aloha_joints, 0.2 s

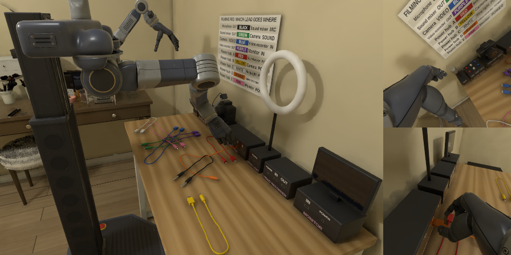R joints -3 87 -127 69 -116 86 1, 569 -83 66, 50 2 -87, 4 -100 0, 16, tips 18 25 125, 16 67 125, 7 44 65, -10 42 58, -22 40 52. L joints 86 89 -41 100 89 -102 12, 389 414 414, 0 0 -100, -100 0 0, 96, tips 15 12 123, 21 -106 124, 4 -106 125, -13 -107 122, -28 -104 102. Torso joints 580. Base. Camera 131 -900 567, 27 87 -43, 96 -29 0
[1.509, 1.560, -0.720, 1.750, 1.562, -1.781, 0.217, 1.00, 0.015, 0.012, 0.123, 0.021, -0.106, 0.124, 0.004, -0.106, 0.125, -0.013, -0.107, 0.122, -0.028, -0.104, 0.102, -0.054, 1.513, -2.209, 1.205, -2.020, 1.502, 0.014, 0.16, 0.018, 0.025, 0.125, 0.016, 0.067, 0.125, 0.007, 0.044, 0.065, -0.010, 0.042, 0.058, -0.022, 0.040, 0.052, 0.580, 0.000, 0.000, 0.000]

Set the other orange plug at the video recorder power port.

[1.508, 1.560, -0.720, 1.750, 1.561, -1.781, 0.218, 1.00, 0.015, 0.012, 0.123, 0.021, -0.106, 0.124, 0.004, -0.106, 0.125, -0.013, -0.107, 0.122, -0.028, -0.104, 0.102, -0.027, 1.523, -2.192, 1.265, -1.976, 1.578, 0.107, 0.18, 0.016, 0.024, 0.125, 0.016, 0.068, 0.125, 0.007, 0.044, 0.070, -0.010, 0.041, 0.065, -0.022, 0.039, 0.055, 0.580, 0.000, 0.000, 0.000]
